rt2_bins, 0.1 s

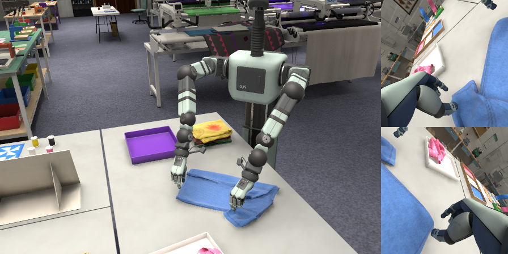R 642 -108 75, -6 -1 -100, 99 13 -6, 18, tips 13 18 105, 13 60 105, 5 37 62, -8 34 55. L 667 157 73, -4 1 -100, -95 31 4, 18, tips 12 -18 104, 13 -61 105, 5 -37 63, -8 -34 56. Base. Camera 1614 497 893, -78 -44 -44, -48 88 -3

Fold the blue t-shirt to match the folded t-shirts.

0 130 129 124 128 124 127 199 128 128 128 128 128 128 128 128 128 128 128 128 129 131 125 128 126 118 198 128 128 128 128 128 128 128 128 128 128 128 128 128 128 128
